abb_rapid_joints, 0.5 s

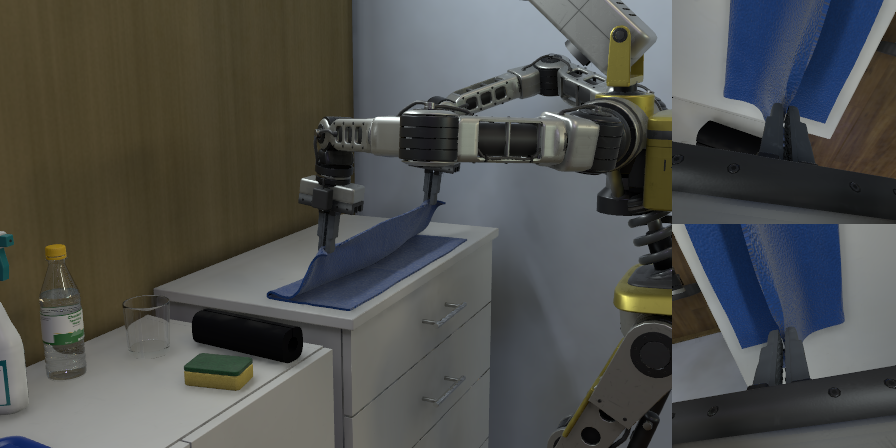R joints 111 39 -119 93 -79 70 139, 506 -203 955, 12 0 -99, 99 1 12, 5. L joints 99 54 -101 92 90 -81 -52, 504 299 955, 12 1 -99, -99 -1 -12, 4. Torso joints 403. Camera -260 1643 1331, 47 -86 -21, -88 -48 -2
T_ROB_R: MoveAbsJ [110.9,39.2,-118.9,93.1,-79.4,69.8,138.9], vmax, fine, tool0;
T_ROB_R: g_MoveTo 5.1;
T_ROB_L: MoveAbsJ [98.7,54.5,-101.2,92.3,89.9,-80.6,-51.6], vmax, fine, tool0;
T_ROB_L: g_MoveTo 3.9;
Set_torso [403.0];

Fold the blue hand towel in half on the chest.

T_ROB_R: MoveAbsJ [110.8,32.7,-117.3,78.1,-84.1,62.3,133.7], vmax, fine, tool0;
T_ROB_R: g_MoveTo 6.6;
T_ROB_L: MoveAbsJ [100.3,46.0,-99.7,77.4,83.8,-71.3,-56.6], vmax, fine, tool0;
T_ROB_L: g_MoveTo 0.0;
Set_torso [401.4];
